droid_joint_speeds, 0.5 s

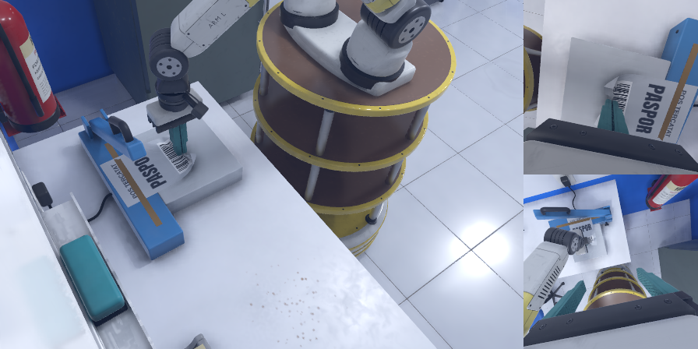R joints -22 11 0 83 -9 90 22, 511 -49 449, 0 0 -100, 0 -100 0, 110. L joints -1 43 11 98 -24 44 -63, 623 77 68, 0 0 -100, 100 0 0, 1. Camera 910 729 856, -40 -48 -78, -82 57 7

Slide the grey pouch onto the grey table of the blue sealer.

[0.00, 0.00, 0.00, 0.00, 0.00, 0.00, 0.00, 0.00, 0.00, 0.00, 0.00, 0.00, 0.00, 0.00, 0.00, 0.86]
